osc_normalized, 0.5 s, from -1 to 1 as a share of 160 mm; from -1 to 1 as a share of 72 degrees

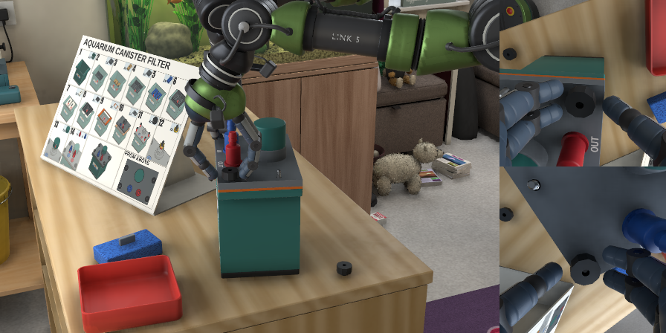R 710 -99 208, 7 10 -99, 32 94 11, 34, tips 0 -26 146, 12 25 146, -12 25 147. L 704 77 206, -13 -5 -99, 99 -3 -13, 33, tips 0 26 145, 12 -25 146, -12 -25 146. Base. Camera 666 1128 672, 0 -92 -40, -100 0 -2

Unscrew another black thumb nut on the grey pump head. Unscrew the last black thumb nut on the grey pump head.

[0.001, 0.001, 0.004, 0.001, -0.001, 0.006, 0.69, 0.000, 0.060, 0.000, 0.000, -0.065, 0.001, 0.000, -0.034, -0.001, 0.006, -0.006, 0.010, 0.000, -0.001, 0.007, 0.69, 0.000, -0.063, 0.002, 0.000, 0.065, -0.001, 0.000, 0.034, -0.001, 0.000, 0.000, 0.000]
